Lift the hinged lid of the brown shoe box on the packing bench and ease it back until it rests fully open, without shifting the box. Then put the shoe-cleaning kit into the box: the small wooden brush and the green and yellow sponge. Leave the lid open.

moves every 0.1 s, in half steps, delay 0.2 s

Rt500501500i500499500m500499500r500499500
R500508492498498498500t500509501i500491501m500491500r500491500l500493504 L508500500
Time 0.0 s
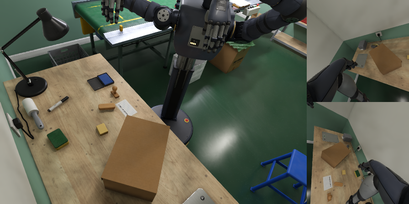C548 R480585442500600500488500401096t515488623i521606624m504606625r487607622l472604602e456588521 L564582405500600500512500599096t515512623i521394624m504394625r487393622l472396602e646553428

R499522478492494498500t500511501i500487501m500488500r500488500l500491505 L520500499
R499532470488490496500t500514501i500486501m500488500r500488500l501491504 L528500495
R501532464488488498500t500506500i500495500m500495500r500495500e474584435 L528502495
R503534460488488498500t500506500i500496500m500495500r500495500l500498501e479596409 L530502495
R500550450484484494500t500504500i500499500m500499500r500496500l500497502e493628396 L544500495e516506498
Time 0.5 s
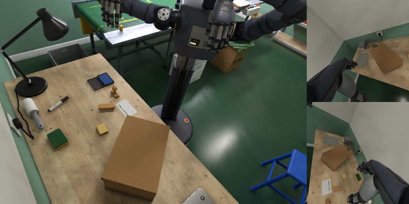C548 R480590437503600494493494400077t515501624i521591626m504594625r488594622l472595607e453597516 L569582404500600500512500599096t515512623i521394624m504394625r487393622l472396602e649554427

R498568438478480491500t500516500i500492500m500495500e511646414 L560498494e556508502
R494580430476478489500t500504500i500499500m500499500e528644439 L566500492e566508504
R496580428474476491500t500498500m500498500e539636453 L568502492e564512506
R500580428472476491500m500499500 L568500494
R500578428472476491500 L568498494
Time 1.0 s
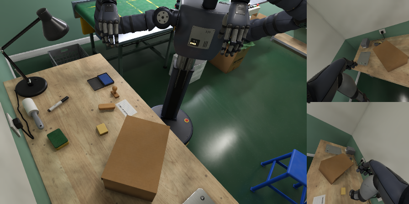C548 R480606421513597477510476403061t515512624i521586626m504590625r488590622l472591608e453630494 L582582402500600500512500599096t515512623i521394624m504394625r487393622l472396602e662556428

R500580432472476491500t500498500 L564498492
R500582434472476491500 L558500492
R500584434472476491500 L536500497
R502586436474476491500 L512500500
R500590438474476491500
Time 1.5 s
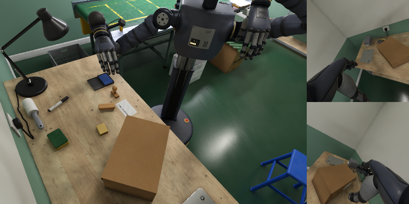C548 R480628401528586458527451417069t515505625i521589626m504589625r488590622l472591608e468659487 L599582401500600500512500599096t515512623i521394624m504394625r487393622l472396602e677561430

R498592440472476491500 L496500500
R500594444472476489500
R504594448472476489500
R506596450472478491500
R508596450474478493500
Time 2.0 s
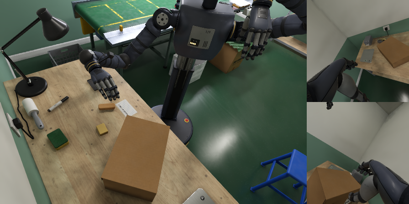C548 R481652385547571447537430439069t515505625i521589626m504589625r488590622l472591608e483673481 L599582401500600500512500599096t515512623i521394624m504394625r487393622l472396602e678562430

R517600455478482495500
R529598461482486495500
R543588473
R551570484498498500500
R536542495
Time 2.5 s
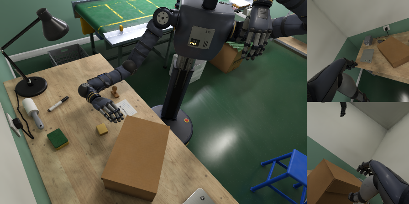C548 R487677373561556443540417462069t515505625i521589626m504589625r488590622l472591608e492675469 L599582401500600500512500599096t515512623i521394624m504394625r487393622l472396602e678562430

hold
hold
hold
hold
hold
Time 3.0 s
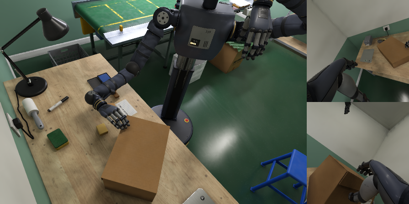C548 R493684372561556444541417462069t515505625i521589626m504589625r488590622l472591608e497677468 L599582401500600500512500599096t515512623i521394624m504394625r487393622l472396602e678562430

R510500496
R516502494
R516502496
R510498498
R506490498
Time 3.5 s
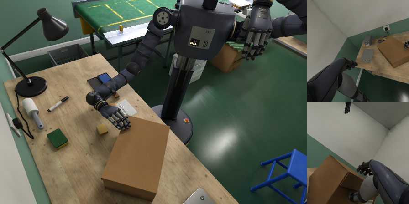C548 R495685371561556444541417462069t515505625i521589626m504589625r488590622l472591608e498677468 L599582401500600500512500599096t515512623i521394624m504394625r487393622l472396602e678562430

R500480500
R498470500
R496460502
R500446502500498502500
R502432502502498502500
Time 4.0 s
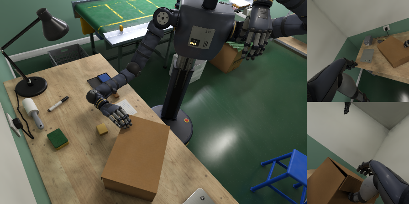C548 R495680371561556444541417462069t515505624i521589626m504589625r488590622l472591608e498678468 L599582401500600500512500599096t515512623i521394624m504394625r487393622l472396602e678562430

R508416500502494502500
R516408496502490502500
R528402493502486502500
R538400491502486502500
R548406487506486508500
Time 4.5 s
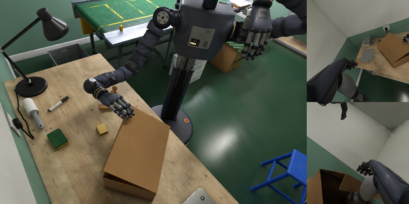C548 R498659371562558448545419463069t515505624i521589626m504589625r488590622l472591608e495675466 L599582401500600500512500599096t515512623i521394624m504394625r487393622l472396602e678562430

R554422486512488514500
R536454491508492510500
R514484496502498504500
hold
hold
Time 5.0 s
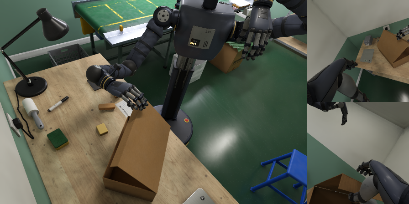C548 R508641368562566458555425463069t515505624i521589626m504589625r488590622l472591608e491666456 L599582401500600500512500599096t515512623i521394624m504394625r487393622l472396602e678562430

R516490498504496506500t500504500i500496500m500496500r500496500l500494501
R536478495510494512500m500495500r500495500l500493501
R558468488511490518500t500505500i500496500m500495500r500495500l500494500
R577464482513488522500t500504500i500495500m500495500r500495500l500497500
R591462477513488524500t500504500i500495500m500496500r500496500
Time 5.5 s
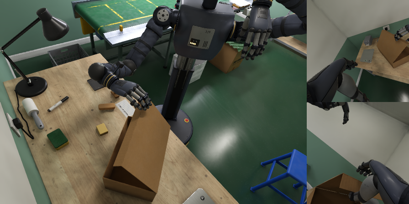C548 R513638368559572463560430462063t515507624i521585626m504585625r488586622l473585609e491664454 L599582401500600500512500599096t515512623i521394624m504394625r487393622l472396602e678562430

R601466475513488524500t500504500r500497500
R603478477513488526500t500505500
R601490477513490526500t501515498i500493499m500496499
R601500477513496526500t502523496i500488498m500493498
R601506475513498526500t500498500i500501500m500501500
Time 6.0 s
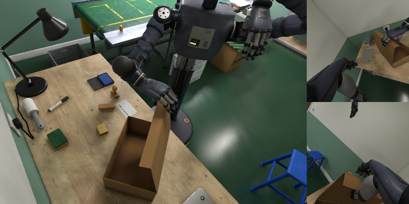C548 R538631362543588479579452462052t515513624i521580626m504581625r488581622l473583609e495652440 L599582401500600500512500599096t515512623i521394624m504394625r487393622l472396602e678562430

R595512477511500526500m500503501
R589518479509500524500
R579524480509500522500e535464473
R567526482509502520500i500501500
R556530486507502518500
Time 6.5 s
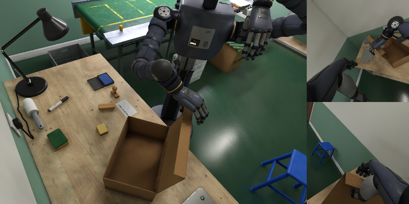C548 R562635357521597491588477459050t515514624i521579625m504580625r488581622l473583609e508642428 L599582401500600500512500599096t515512623i521394624m504394625r487393622l472396602e678562430

R554532488508500516500
R546532489506500514500
R538530491506500514500
R530528491504500512500
R526524493504500510500
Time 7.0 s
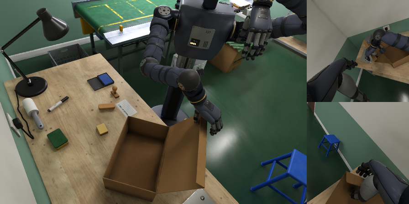C548 R576644353505600498590495458052t515513624i521580625m504580625r488581622l473583609e518635423 L599582401500600500512500599096t515512623i521394624m504394625r487393622l472396602e678562430

R520522495504500508500
R516516496502500506500
hold
R502502500
R498500500500500500500
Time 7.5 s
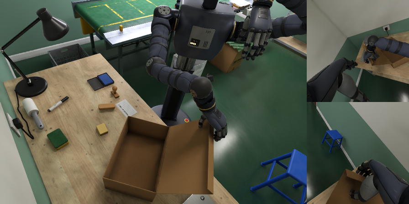C548 R582649352497600501591503458052t515513624i521580625m504580625r488581622l473583609e525632421 L599582401500600500512500599096t515512623i521394624m504394625r487393622l472396602e678562430

hold
hold
R498452500t500496500i500504500m500504500r500503500l500504500
R492408502t500495500i500505500m500505500r500505500l500503500
R476398513500504500500l500503500
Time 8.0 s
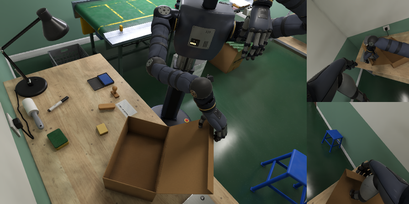C548 R582649352497600502591504458052t515513624i521580625m504580625r488581622l473583609e526632421 L599582401500600500512500599096t515512623i521394624m504394625r487393622l472396602e678562430

R453416529500510500500l500502500e456468499
R429434540500514500500e416476509
R415450547500516500500e397484521
R408458551500518498500
R412460553502520498500
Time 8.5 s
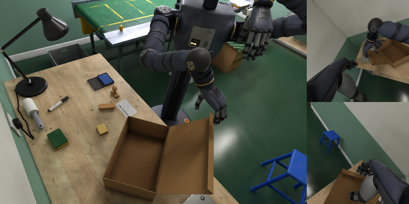C548 R570626358497600501587503451061t515509624i521585625m504585625r488586622l472588609e517622421 L600582401500600500512500599096t515512623i521394624m504394625r487393622l472396602e678562430

R416466555502520500500
R418474556500520500500
R414490555500522500500
R410510555502522500500e437534546
R408530553502522500500
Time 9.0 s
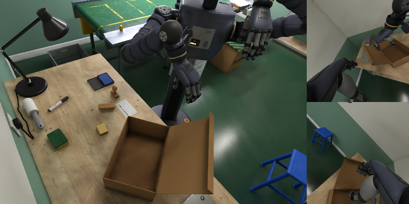C548 R547617372498600500577502436061t515509624i521585625m504585625r488586622l472588609e495623428 L600582401500600500512500599096t515512623i521394624m504394625r487393622l472396602e678562430

R412548549502522500500
R421562548500522500500
R426568548500522500500
R427568546502522500500
R427568544502520498500
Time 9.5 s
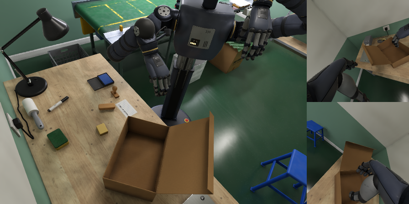C548 R524628386498600500562501421061t515509624i521585625m504585625r488586622l472588609e477634445 L599582401500600500512500599096t515512623i521394624m504394625r487393622l472396602e678562430

R427572544500520500500
R427574544500520500500
R427574542500520500500
R429572540500520500500e471508609
R429570540500522500500e477502607
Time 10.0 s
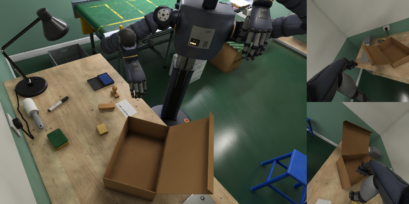C548 R504647397499600501545501411061t515509624i521585625m504585625r488586622l472588609e463643472 L599582401500600500512500599096t515512623i521394624m504394625r487393622l472396602e678562430

R429570542500522500500e485496606
R429572544500520500500e495502600
R431574544500520500500e509518588
R433574542500520500500e522534575
R433574540502518500500e530540565
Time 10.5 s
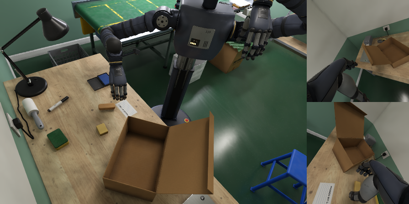C548 R485666408500600500527500404061t515509624i521585625m504585625r488586622l472588609e457644501 L599582401500600500512500599096t515512623i521394624m504394625r487393622l472396602e678562430

R441578536502514502500
R451582531502512502500
R459582525
R465576521500504500500
R480548511
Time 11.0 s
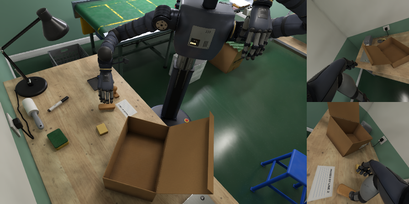C548 R469687417500600500513500401061t515509624i521585625m504585625r488586622l472588609e465654518 L599582401500600500512500599096t515512623i521394624m504394625r487393622l472396602e678561430

hold
R500500500
hold
R502504500500498500500
R500526502500492500500
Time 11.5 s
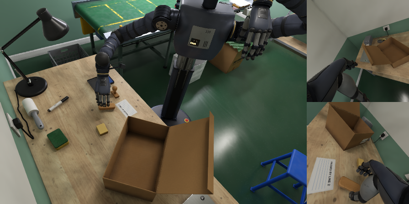C548 R466695420500600500512500401061t515509624i521585625m504585625r488586622l472588609e468657521 L599582401500600500512500599096t515512623i521394624m504394625r487393622l472396602e678561430

R500548504500486500500
R500554504500488500500
R500548502
R500540500500498500500
R498534500
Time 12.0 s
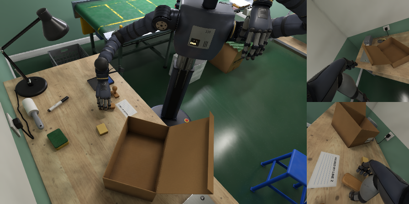C548 R466705420500600500520500402061t515509624i521585625m504585625r488586622l472588609e469659522 L599582401500600500512500599096t515512623i521394624m504394625r487393622l472396602e678561430

R498518500
R500506500
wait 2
Rt500506500i500495500m500495500r500495500l500496500
hold
Ri500495500m500495500r500495500l500496500
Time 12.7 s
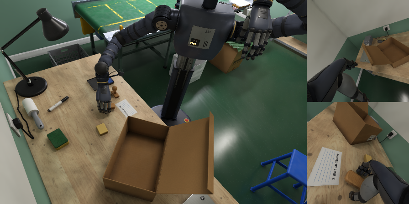C548 R465711420500600500521500402061t515509624i521585625m504585625r488586622l472588609e471661521 L599582401500600500512500599096t515512623i521394624m504394625r487393622l472396602e678561430

Rt500504500i500495500m500495500r500495500l500497500
Rt500504500i500495500m500495500r500495500l500496500
Ri500495500m500495500r500495500
Rt500504500i500495500m500495500r500495500l500497500
Rt500504500i500495500m500495500r500495500l500496500
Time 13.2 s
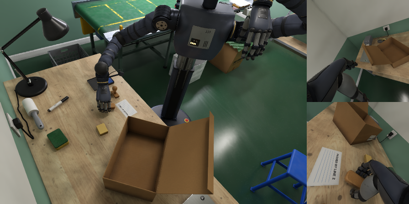C548 R465711420500600500521500402046t515516624i521577625m504577625r488578622l472582610e471661521 L599582401500600500512500599096t515512623i521394624m504394625r487393622l472396602e678561430

Rt500504500i500495500m500495500r500495500
Rt500504500i500495500m500495500r500495500l500496500
Rt500504500i500495500m500495500r500495500l500496500
Rt500499500i500499500m500499500r500494500l500495500
Rt500507499i500497499m500499499r500495500l500491500
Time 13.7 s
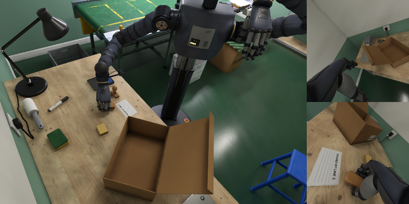C548 R465711420500600500521500402035t515521624i521570625m504570626r488571622l472576610e471661521 L599582401500600500512500599096t515512623i521394624m504394625r487393622l472396602e678561430

Rt501514497i500495498m500498498r500498499
Rt501520495i500492498m500496498r500498499
Rt501518496r500497499
R500490500t500517496i500491498m500495499r500498499l500499500
R500474498i499490498
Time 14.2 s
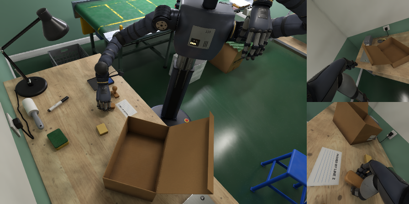C548 R465711420500600500521500402032t516522624i521569625m504569625r487568622l472566610e471661521 L599582401500600500512500599096t515512623i521394624m504394625r487393622l472396602e678561430

R504448492500498500500
R514420484500496500500
R523402477500496500500
R525398475500496500500
R529402471500494500500
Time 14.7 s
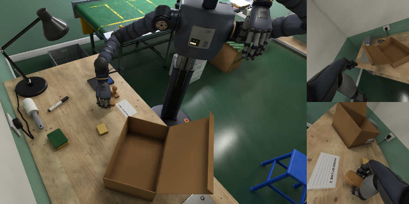C548 R467700419500600500522500402031t516523624i520569625m504569625r487568621l472566610e468657520 L599582401500600500512500599096t515512623i521394624m504394625r487393622l472396602e678561430

R535408461500492500500
R544422449500490500500
R552436440500486500500
R562454432500484498500e493492410
R566470426498482498500e513518400
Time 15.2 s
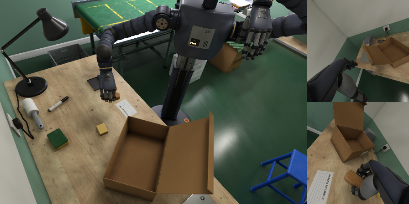C548 R475675409500600500528500404031t516523624i520569625m504568625r487568621l472566610e459647508 L599582401500600500512500599096t515512623i521394624m504394625r487393622l472396602e678561430

R570482422498480500500t499516496
R572486422498480500500
R572488422498480500500
R572490420498480500500
R572490420498480500500
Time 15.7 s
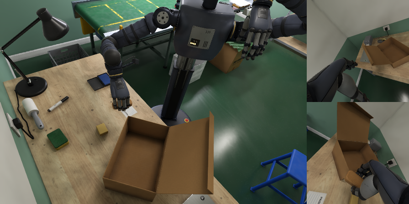C548 R493668390500600501544501410031t515523624i520569625m504569625r487568621l472566610e463650481 L599582401500600500512500599096t515512623i521394624m504394625r487393622l472396602e678562430

R574492420500480500500
R574500422500482500500
R572510424498482500500
R560534438498484500500
R543566457498488500500
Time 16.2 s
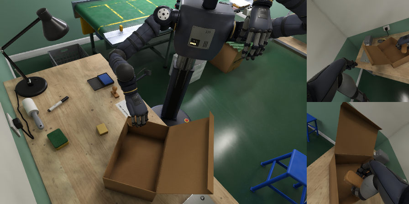C548 R513666368500600501560501420031t515523624i520569625m504569625r487568621l472566610e477651455 L599582401500600500512500599096t515512623i521394624m504394625r487393622l472396602e678562430

R523592475498494500500
R508604490
R500608498
R498608500t498516496r501499500
R500596500
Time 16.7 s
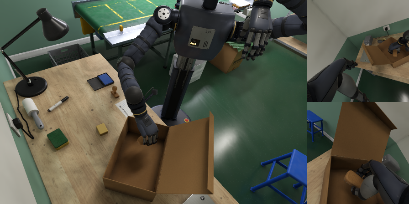C548 R523684357500600501567501426031t515523624i520569625m504569625r487568621l472566610e488655448 L599582401500600500512500599096t515512623i521394624m504394625r487393622l472396602e678562430

R500574500
R500552500
R500534502
R498520502
hold
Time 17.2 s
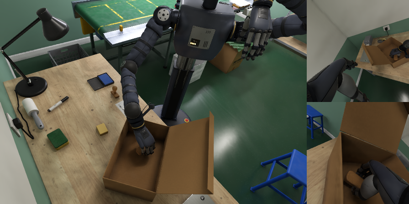C548 R523707357500600500567500426031t514523624i520569625m504569625r488569622l472566610e492662451 L599582401500600500512500599096t515512623i521394624m504394625r487393622l472396602e678562430

hold
hold
R500498502t500508498i500495499m500497499r500499500
R500492502t501500500i500500501m500499500r500499500
R500484502t500499500i500502500m500502500r500502500l500502500
R500468500t500498500i500503500m500503500r500503500l500503500
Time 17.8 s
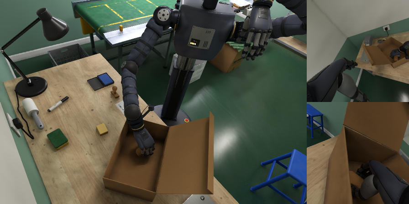C548 R523709358500600500567500426032t514522624i520569625m504569625r488569622l472566610e493663451 L599582401500600500512500599096t515512623i521394624m504394625r487393622l472396602e678562430

R502438500t499497500i500504499m500504500r500505500l500505500
R502408500t500493500i500508500m500509500r500510500l500512500
R502394502t500485500i500516500m500516500r500517500l500522499
R498394502t501479500i500522500m500521500r500521500l499522498
R490396502500502498500t501480500i500520500m500520500r500520500l501518496
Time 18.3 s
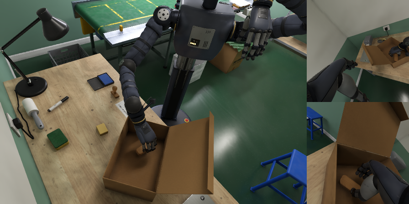C548 R523694358500600500567500426045t514516624i520576625m504576625r488576622l472575610e490660450 L599582401500600500512500599096t515512623i521394624m504394625r487393622l472396602e678562430

R474402501500508498500i500513500l501510496
R448430502498522498500t500495500l501506497
R426464506496532496500t500499500m500502500
R414494507496536496500
R410510505496536496500
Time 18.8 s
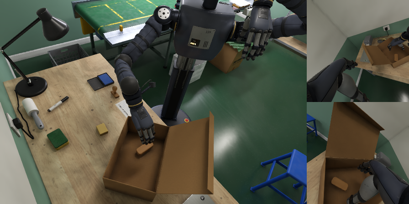C548 R515670358501600498558498419090t515494624i521599626m504599626r488599622l473597606e484651448 L599582401500600500512500599096t515512623i521394624m504394625r487393622l472396602e678562430

R412514503496536496500
R414514505496538498500
R416512505496538498500
R416510507496536498500
R414508507496536498500
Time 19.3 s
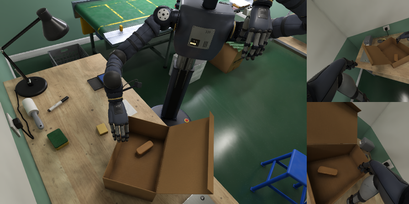C548 R492673359503600494527493404090t515494624i520599626m504599626r488599622l473596606e476653458 L599582401500600500512500599096t515512623i521394624m504394625r487393622l472396602e678562430

R414510505496538496500
R416512503496538496500
R416512503496536498500
R416510503496536498500
R416510503496538498500
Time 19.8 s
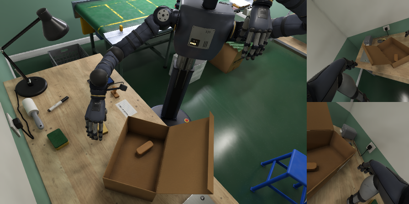C548 R469675360504599489493489401090t515494624i520599626m504599626r488599622l473596606e472653465 L599582401500600500512500599096t515512623i521394624m504394625r487393622l472396602e678562430

R416510503494538498500
R414512505494538498500
R412512505496536498500
R414510505496536498500
R416514503496538498500
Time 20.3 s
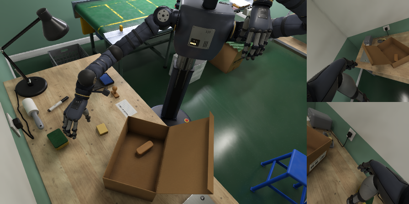C548 R446679361502599484459486410090t515494624i520599626m504599626r488599622l473596606e470653468 L599582401500600500512500599096t515512623i521394624m504394625r487393622l472396602e678562430

R416522503496536498500
R418534505496532498500
R424548506496526498500
R438564504498518500500
R454568503500510500500
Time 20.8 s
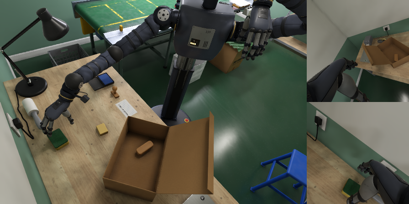C548 R423685362500598480433485428090t515494624i520599626m504599626r488599622l473596606e471651464 L599582401500600500512500599096t515512623i521394624m504394625r487393622l472396602e678562430

R476544499
R494514498
hold
R502500502
hold
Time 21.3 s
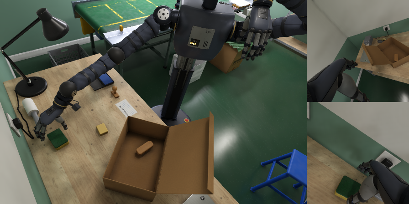C548 R414696362499598480428485432090t515494624i520599626m504599626r488599622l473596606e474649458 L599582401500600500512500599096t515512623i521394624m504394625r487393622l472396602e678562430

R500500500
R500514500
R502540504500502500500
R504556506500504500500
R504554504
